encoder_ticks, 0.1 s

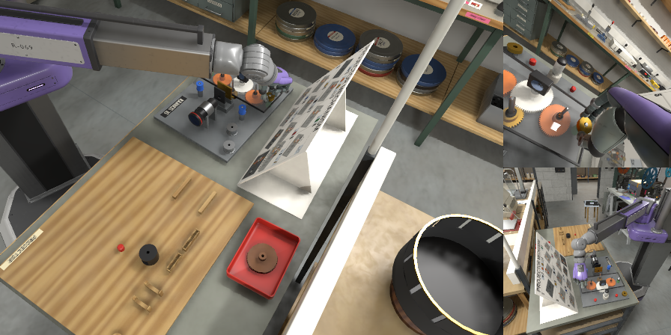R joints -51 87 238 32 -67 -61, 461 661 60, -1 -1 -100, -24 97 -1, 22, tips 13 30 121, 24 65 122, 6 67 122, -9 30 76, -17 31 67. Torso joints 662. Base. Camera 1034 111 842, -42 37 -83, 59 80 6
1469,3036,238,2409,1291,1358,22,13,30,121,24,65,122,6,67,122,-9,30,76,-17,31,67,662,0,0,2048

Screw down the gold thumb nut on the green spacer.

1441,3034,203,2274,1429,1660,7,17,42,117,23,61,121,6,61,120,-9,30,73,-16,31,64,662,0,0,2048
